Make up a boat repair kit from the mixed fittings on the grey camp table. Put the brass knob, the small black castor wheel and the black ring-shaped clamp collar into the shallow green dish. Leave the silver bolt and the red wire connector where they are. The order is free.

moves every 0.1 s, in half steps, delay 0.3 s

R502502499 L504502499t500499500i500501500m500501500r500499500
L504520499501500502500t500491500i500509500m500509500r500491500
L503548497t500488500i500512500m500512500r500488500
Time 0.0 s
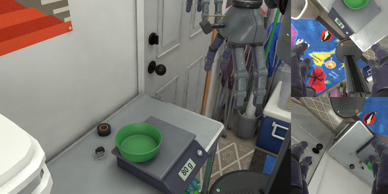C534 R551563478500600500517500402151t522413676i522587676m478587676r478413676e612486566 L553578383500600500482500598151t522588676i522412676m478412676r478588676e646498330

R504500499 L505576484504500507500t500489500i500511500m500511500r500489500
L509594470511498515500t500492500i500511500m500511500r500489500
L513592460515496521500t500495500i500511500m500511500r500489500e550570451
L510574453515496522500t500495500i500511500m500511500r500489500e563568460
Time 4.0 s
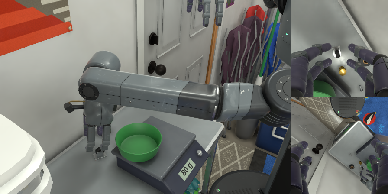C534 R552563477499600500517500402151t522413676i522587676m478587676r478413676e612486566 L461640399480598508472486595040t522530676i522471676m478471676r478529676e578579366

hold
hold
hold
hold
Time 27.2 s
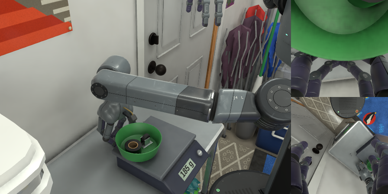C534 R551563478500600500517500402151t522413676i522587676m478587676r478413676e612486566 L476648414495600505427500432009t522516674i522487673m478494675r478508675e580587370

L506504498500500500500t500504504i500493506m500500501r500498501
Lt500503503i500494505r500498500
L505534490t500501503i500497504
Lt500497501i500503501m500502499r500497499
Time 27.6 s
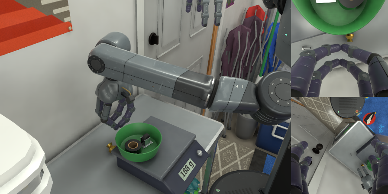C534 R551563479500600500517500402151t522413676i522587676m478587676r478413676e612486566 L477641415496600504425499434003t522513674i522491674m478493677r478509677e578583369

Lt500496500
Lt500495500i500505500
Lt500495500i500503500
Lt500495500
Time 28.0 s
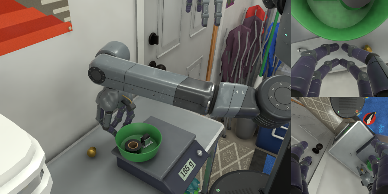C534 R551563478500600500517500402151t522413676i522587676m478587676r478413676e612486565 L476641415495600505425499434000t523511676i522492676m478492677r478509677e579585369

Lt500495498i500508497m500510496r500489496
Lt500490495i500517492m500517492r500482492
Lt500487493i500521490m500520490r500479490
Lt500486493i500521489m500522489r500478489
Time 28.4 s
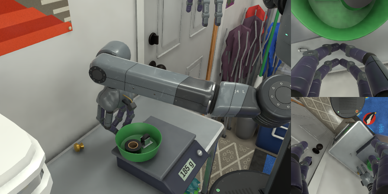C534 R551563478500600500517500402151t522413676i522587676m478587676r478413676e612486566 L476642415495600505425499434000t523508676i522493676m478493677r478508676e579585370

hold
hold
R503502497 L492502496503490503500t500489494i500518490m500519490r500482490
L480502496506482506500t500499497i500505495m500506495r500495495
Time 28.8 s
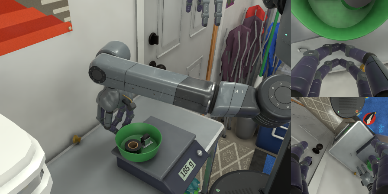C534 R551563478500600500517500402151t522413676i522587676m478587676r478413676e612486566 L476641415495600504425499434000t523507676i522494676m478493676r478507676e579585369

L467500494509474508500t500512500i500488499m500489499r500511499
L456500493510468512500t500517501i500481501m500482500r500518500
L448502495510466513500
L446506496509466514500
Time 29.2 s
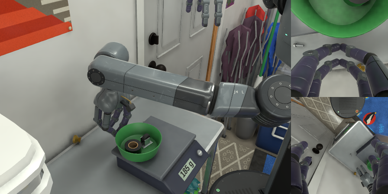C534 R551564478500600500517500402151t522413676i522587676m478587676r478413676e612486566 L470642414490599508436500423004t523513675i522490674m478490675r478511674e578584371

L450506493509466516500
L456508495507470515500
L467508494504474513500
L475506495504480511500
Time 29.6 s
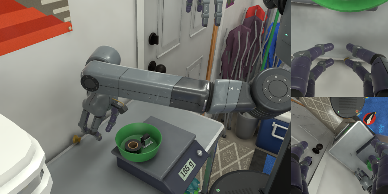C534 R551564478500600500517500402151t522413676i522587676m478587676r478413676e612486566 L457643413478597511458501409030t523525676i522476676m478475676r478525676e576582375

L486504494502488508500
L492502496501494504500
hold
hold
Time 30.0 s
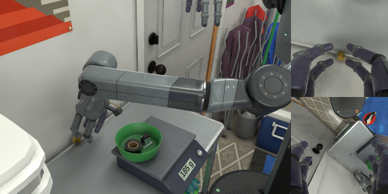C534 R551564478500600500517500402151t522413676i522587676m478587676r478413676e612486565 L451644413472595510469500405030t523525676i522475676m478475676r478525676e575582377

hold
hold
L496514501501498502500
L489530505501494502500t500495500i500505500m500505500r500496500
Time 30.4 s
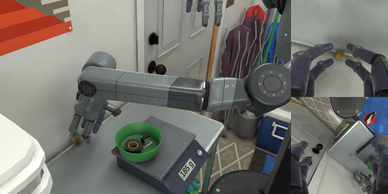C534 R551564478500600500517500402151t522413676i522587676m478587676r478413676e612486565 L451644412471595510470500405030t523525676i522475676m478475676r478525676e575581378

L490536507t500494500
L494532506501496502500t500494500i500506500m500505500r500495500
L501524504t500494500i500506500m500506500r500495500
L504518501t500494500i500506500m500505500r500495500
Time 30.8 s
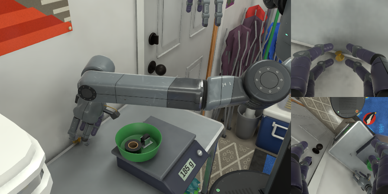C534 R551564478500600500517500402151t522413676i522587676m478587676r478413676e612486566 L448649413470595509472501404024t523521676i522478676m478478676r478523676e573580383

L507512496t500494500i500506500m500505500r500501500
L509506495t500495500i500506500m500506500r500502500
Lt500494500i500506500m500501500
Lt500494500i500506500
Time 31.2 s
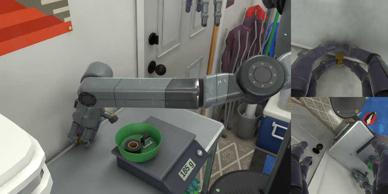C534 R551564478500600500517500402151t522413676i522587676m478587676r478413676e612486565 L447653415470595509473500404010t522514676i522485676m478484676r478518676e573580385

Lt500495500i500506500
Lt500498499i500503498m500506498r500496499
Lt500495497i500508496m500512496r500491497
Lt500492496i500511495m500515495r500487496
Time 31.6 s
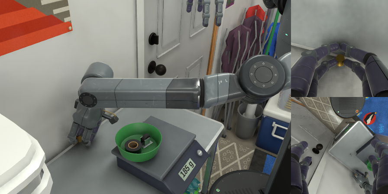C534 R551563478499600500517500402151t522413676i522587676m478587676r478413676e612486565 L447653414469595509473500404000t522508676i522491676m478485676r478521676e573579386

Li500512495m500514495r500486496
Lt500492497m500514495
L506500498
Lr500486495
